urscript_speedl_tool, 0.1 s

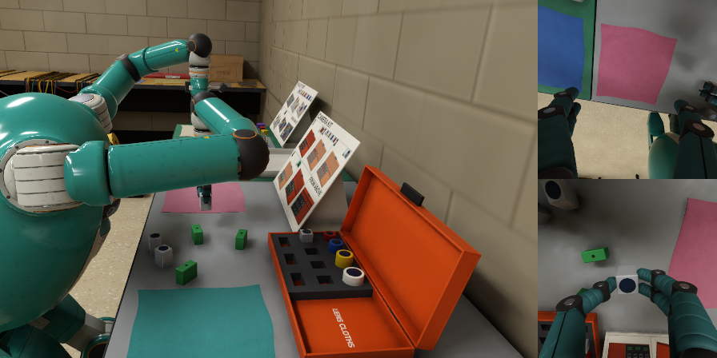R -147 417 1018, -1 100 -1, -23 0 97, 25, tips 0 -21 145, 12 21 147, -12 21 146. L -200 287 1260, -1 100 0, 27 0 -96, 126, tips 0 75 145, 12 -74 147, -12 -74 147. Base. Camera 518, 2 34 94, 100 -5 0

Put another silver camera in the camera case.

speedl(in_tool([-0.126, -0.106, 0.002, 0.00, 0.01, 0.02]), a=5) # right
rq_move(234) # right
set_thumb([0.000, 0.000, 0.000]) # right
set_index([0.000, 0.000, 0.000]) # right
set_middle([0.000, 0.000, 0.000]) # right
speedl(in_tool([0.000, 0.000, 0.000, 0.00, 0.00, 0.00]), a=5) # left
rq_move(0) # left
set_thumb([0.000, 0.000, 0.000]) # left
set_index([0.000, 0.000, 0.000]) # left
set_middle([0.000, 0.000, 0.000]) # left
set_base([0.000, 0.000, 0.00])
